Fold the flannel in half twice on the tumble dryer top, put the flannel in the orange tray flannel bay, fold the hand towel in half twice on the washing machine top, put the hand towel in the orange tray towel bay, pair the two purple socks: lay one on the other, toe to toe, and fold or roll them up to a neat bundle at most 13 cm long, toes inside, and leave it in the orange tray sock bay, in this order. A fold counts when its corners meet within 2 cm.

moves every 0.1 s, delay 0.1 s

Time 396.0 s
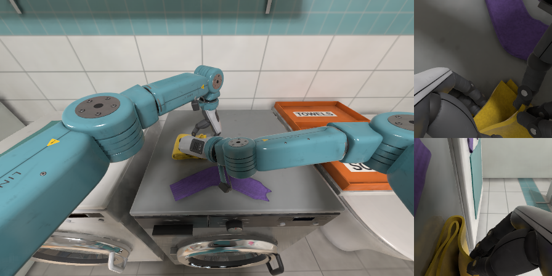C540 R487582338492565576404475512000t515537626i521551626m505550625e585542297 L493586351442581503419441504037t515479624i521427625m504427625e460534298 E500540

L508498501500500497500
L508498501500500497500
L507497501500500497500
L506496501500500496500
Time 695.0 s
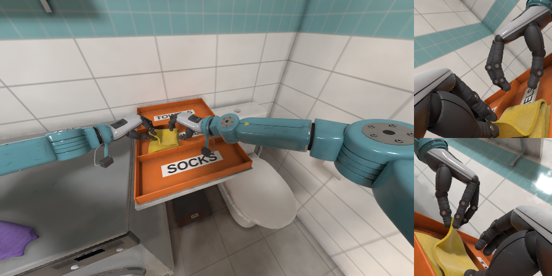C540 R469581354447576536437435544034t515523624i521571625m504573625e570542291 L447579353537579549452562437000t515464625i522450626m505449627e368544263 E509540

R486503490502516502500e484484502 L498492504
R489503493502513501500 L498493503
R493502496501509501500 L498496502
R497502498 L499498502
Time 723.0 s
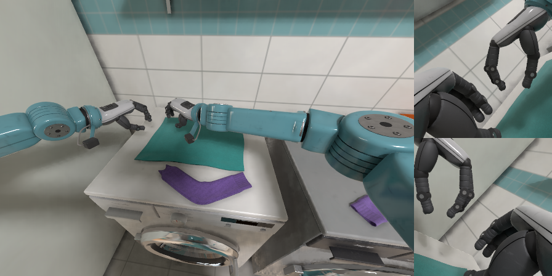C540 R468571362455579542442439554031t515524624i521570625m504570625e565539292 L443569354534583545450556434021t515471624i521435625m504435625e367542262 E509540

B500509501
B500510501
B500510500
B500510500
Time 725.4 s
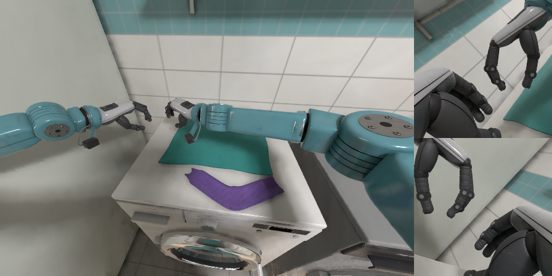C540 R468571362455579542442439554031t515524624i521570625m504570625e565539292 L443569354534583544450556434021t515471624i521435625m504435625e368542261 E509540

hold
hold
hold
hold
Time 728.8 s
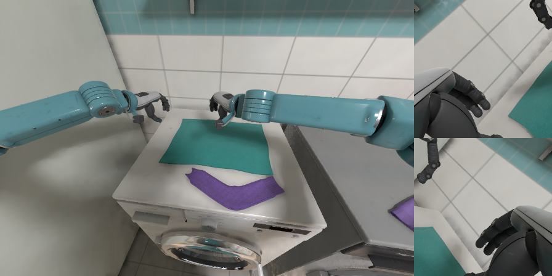C540 R511567365484588544472453584039t515520624i521574625m504574625e588529285 L456569372517591538464541416039t515480624i521426625m504426625e384544287 E509540

R537503508492512498500 L514503514494493502500
R537504507492511499500 L513503514494494502500
R536509507491511499500 L513508514493494502500
R536510509491511499500 L513509515493494502500
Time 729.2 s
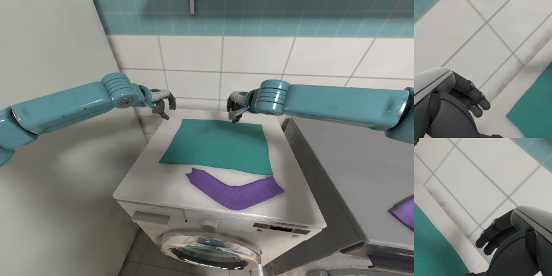C540 R528570368493594535486465593039t515520624i521574625m504574625e592527283 L462572378511595530471532410039t515480624i521426625m504426625e393542295 E509540

R535510508492511499500 L513509514494494502500
R536512508492511499500e503500498 L513509513494494502500
R535514510492511499500 L514510513494494502500
R533514511493510499500 L513510513494494502500
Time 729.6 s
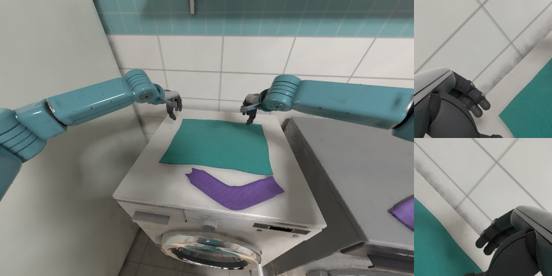C540 R543575372498597524501476597039t515520624i521574625m504574625e593528282 L467576383506598521479522405039t515480624i521426625m504426625e404542302 E509540

R530515510493509499500 L511510512495495502500
R527513509494508499500 L509509510496496502500
R520509507496506499500 L507507507497497501500
R514506506497504500500 L505505504498498501500
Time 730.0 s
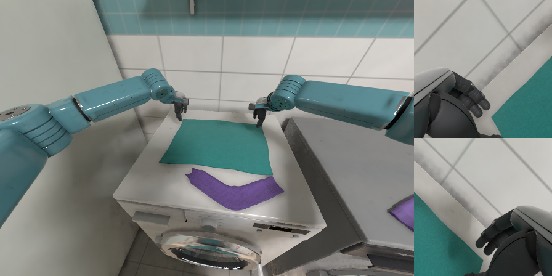C540 R554581375501599515512485598039t515520624i521574625m504574625e592531283 L471580387503599515485515402039t515480624i521426625m504426625e413542306 E509540

R508504503 L502502502499499500500
hold
L500500500500500500500
hold
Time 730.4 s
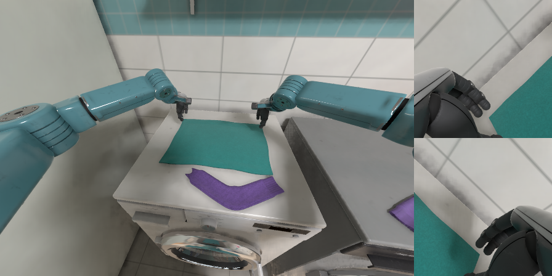C540 R556582376501599514514486598039t515520624i521574625m504574625e592531283 L472581388502599514485514402039t515480624i521426625m504426625e414542306 E509540

R500500501
R500501503 L501502502499500500500
R500504506498501500500 L502505505498499500500
R501508510497501500500 L503510508497499501500
R502511513496501500500 L503514511496499501500
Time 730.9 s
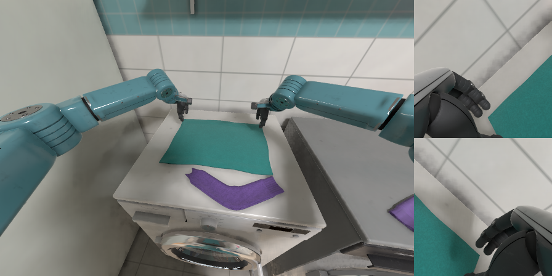C540 R557583377502599512515488598039t515520624i521574625m504574625e589533285 L472582389502599512486512402039t515480624i521426625m504426625e418543307 E509540

R502513514495501500500 L504516511495499501500
R502514513495501500500 L504516510495499501500
R502515511496500500500 L504517509496499501500
R503515510496500500500 L503516509496500500500
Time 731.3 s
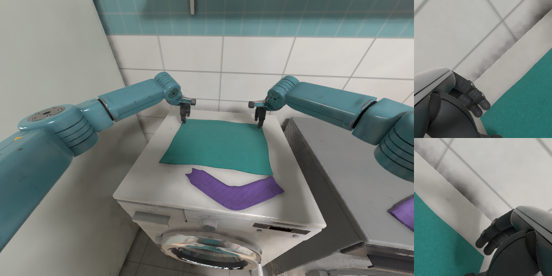C540 R558589383501600505516495599039t515520624i521574625m504574625e580537289 L474589393500600504487504401039t515480624i521426625m504426625e427545309 E509540

R502513508497500500500 L502513506497500500500
R501509505498500500500 L501510503498500501500
R500505502
hold
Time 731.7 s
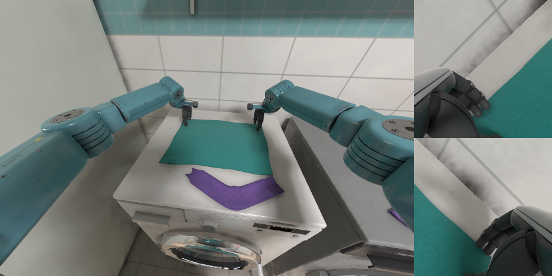C540 R558593385501600500516500599039t515520624i521574625m504574625e573541291 L475594395499600500487500401039t515480624i521426625m504426625e432547310 E509540

hold
hold
hold
L500501500
R500502500 L500502500
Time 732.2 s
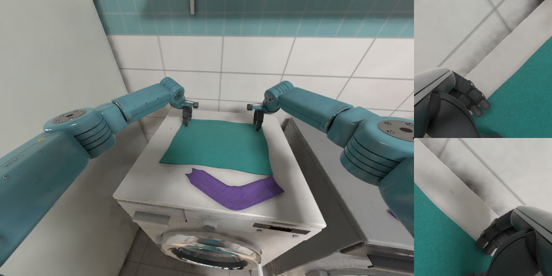C540 R558594385501600500516499599039t515520624i521574625m504574625e573541291 L475594395499600500487500401039t515480624i521426625m504426625e432547310 E509540

R500503500 L500504500
R500504500 L500504500
R500504500 L500504500
R500504500
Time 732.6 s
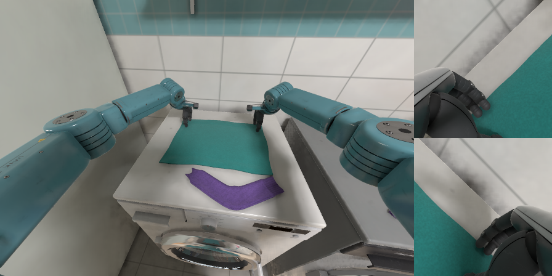C540 R558595385501600501516499599039t515520624i521574625m504574625e573542291 L475595395499600501487501401039t515480624i521426625m504426625e432547310 E509540

R500504500 L500504500m500499500
R500505500 L500505500
hold
Lt500501501
Rt501499500
Lm500499501
L500505500499500500500
Rt500504500i500495500m500495500 Lt500495500i500504500m500504500
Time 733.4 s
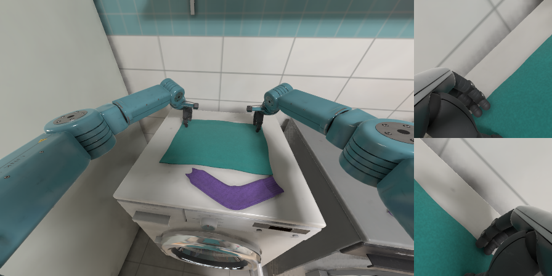C540 R558595385501600501516499599039t515520624i521574625m504574625e573542291 L475595396500600501487501401039t515480625i521426625m504426625e432547310 E509540

L500504500m500505500
Lt500494500i500505500
Rt500504500i500495500m500495500 Lt500494499i500505500m500505500
Ri500495500 Lt500494499m500505500
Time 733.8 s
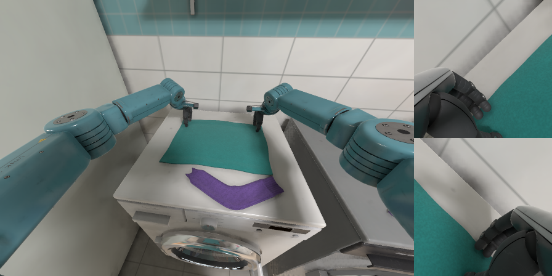C540 R558595385501600501516499599032t515522624i521569625m504569625e573542291 L475595396500600500487500401030t515476625i521431625m504431625e432547310 E509540

Rt500504500m500496500 Lt500495500i500505500
Rt501504500i500495500m500496500 L499505500t500496500i500505500m500504500
Rt501505500i500495500m500496500 Lt500496500m500504500
R500504501i500495500m500496500 Lt500495500i500505500m500504500
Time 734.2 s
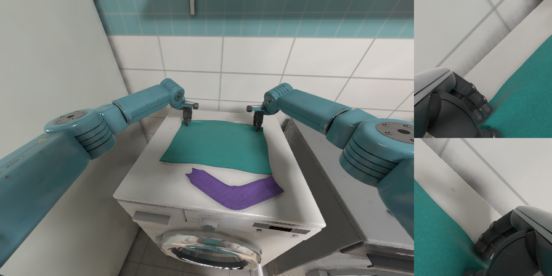C540 R558595385501600501516499599023t515525624i521563625m504564625e573542291 L475595395500600501487501401020t515471625i521436625m504436625e432547310 E509540

Rt500505500i500495500m500496500 Lt500495500i500505500m500504500
Rt500505500i500495500m500496501 Lt500495500i500505500m500504500
Rt500505500i500494500m500496501 Lt500494500i500505500m500504501
Rt500506500i500494500m500495500 Lt500494500i500505500m500504501
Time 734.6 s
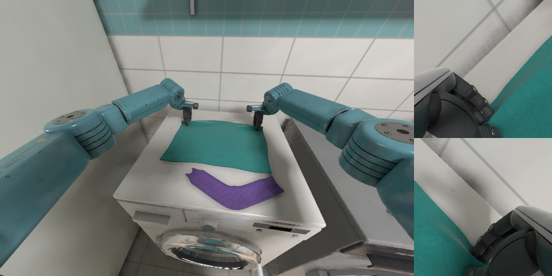C540 R558595386501600501516499599014t515529625i521558626m504559626e573542291 L475595395500600501487500401011t515467625i521441625m504441625e432547310 E509540

R501505500t500506500i500494500m500495500 L500505501t500494499i500505500m500504500
Rt500506500i500493500m500495500 Lt500493499i500505500m500505500
Rt500506500i500493499m500495500 Lt500492499i500506500m500505500
Rt500507500i500493498m500495500 Lt500498500m500505500
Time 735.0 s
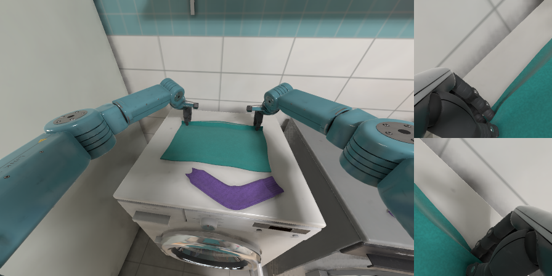C540 R558595385501600501516499599005t515533625i522552626m504553626e573542291 L475595396500600501487501401004t515465625i521446626m504445626e432547310 E509540

Rt500503499m500494499 L499505500i500501499m500506499
R500505501499500500500t500506499i499497499m500498499 Lt500497499i500500499m500507499
Rt501510497i499494498m500497498 Lt501491498i500505499m500502499
Rt501515496i498491497m500496498 Lt501486497i499507498m500502498
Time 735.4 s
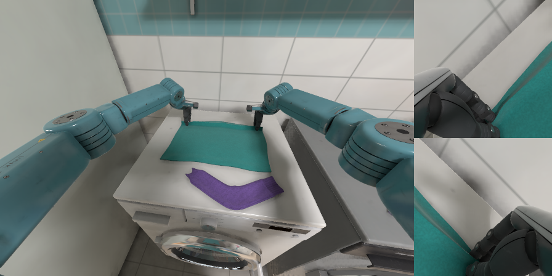C540 R558595385501600500516500599003t515533626i522551626m504552626e572542291 L475595396500600501487501401003t515467626i521449626m504449626e432547310 E509540

Rt501515496 Lt501482495i499509497m501503497
Rm501495498
Rt502517495i499489496m501495497 Lt502482494i499512496m501506497
Rt503527490i498483493m501491496 Lt503472489i498518492m500509495
Rt505537483i497476488m501488493 Lt505462482i497524488m500513493
